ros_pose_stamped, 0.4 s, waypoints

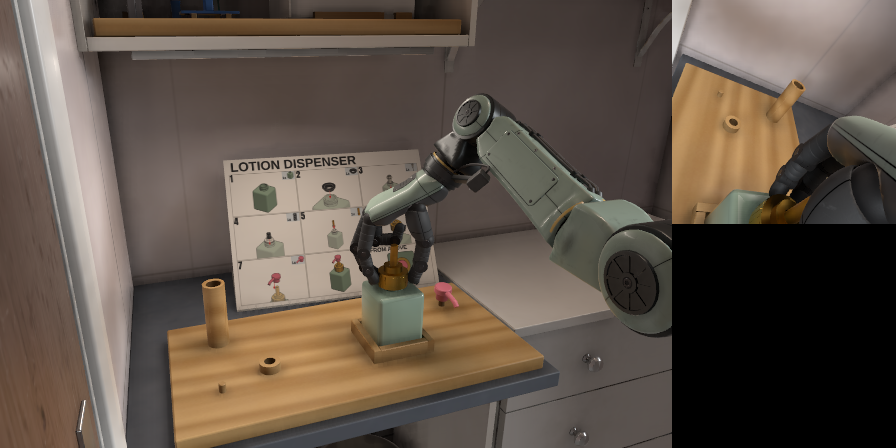R 692 -143 149, 0 0 -100, 77 64 0, 42, tips 19 23 149, 31 84 151, 8 84 150, -13 48 80. Base. Camera 180 410 497, 72 -61 -34, -65 -76 -1
pose: {position: {x: 0.6922, y: -0.1425, z: 0.1493}, orientation: {x: -0.424, y: -0.906, z: 0.000, w: 0.000}}
gripper: {position: 0.0422}
thumb: {thumb_x: 0.0189, thumb_y: 0.0229, thumb_z: 0.1490}
index: {index_x: 0.0308, index_y: 0.0839, index_z: 0.1507}
middle: {middle_x: 0.0084, middle_y: 0.0845, middle_z: 0.1505}
ring: {ring_x: -0.0133, ring_y: 0.0481, ring_z: 0.0797}
base: {forward: 0.0000, left: 0.0000, turn_left: 0.000}

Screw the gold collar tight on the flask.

pose: {position: {x: 0.6925, y: -0.1425, z: 0.1481}, orientation: {x: -0.597, y: -0.802, z: 0.000, w: 0.002}}
gripper: {position: 0.0242}
thumb: {thumb_x: 0.0216, thumb_y: 0.0452, thumb_z: 0.1446}
index: {index_x: 0.0299, index_y: 0.0748, index_z: 0.1482}
middle: {middle_x: 0.0075, middle_y: 0.0766, middle_z: 0.1475}
ring: {ring_x: -0.0133, ring_y: 0.0485, ring_z: 0.0748}
base: {forward: -0.0002, left: 0.0000, turn_left: 0.000}
